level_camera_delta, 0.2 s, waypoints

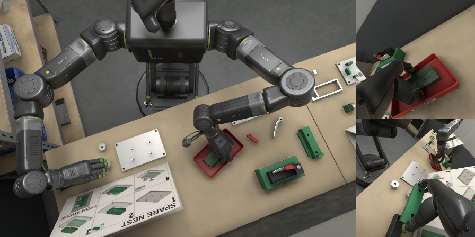R -337 925 26, 0 100 0, 94 0 34, 96, tips 16 -14 122, 22 113 120, 5 112 123, -12 107 122, -29 105 102. L 162 988 95, 8 99 -7, -68 11 72, 43, tips 15 -21 124, 23 -78 125, 6 -80 125, -10 -41 65, -21 -39 58. Base. Camera 1009, 0 97 23, 100 0 0

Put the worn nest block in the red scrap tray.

R500500500500500500500t499526503i498469507m501484502r500500500l500500500 L499473500500500500507t499508501i500500500m500502500r500500501l500500501 B500499500
